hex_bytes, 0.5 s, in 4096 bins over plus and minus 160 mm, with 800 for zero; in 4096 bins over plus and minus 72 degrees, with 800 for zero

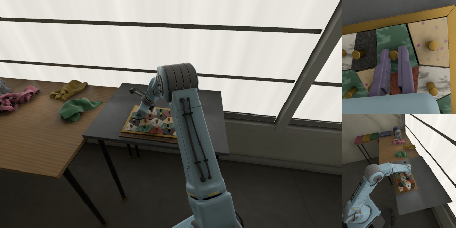R -168 565 690, -57 82 8, 12 -1 99, 12. Base. Head -27 40. Camera 1446, 0 64 77, 100 0 0

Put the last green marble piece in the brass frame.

7E07FF835800800800E6D800800800800800
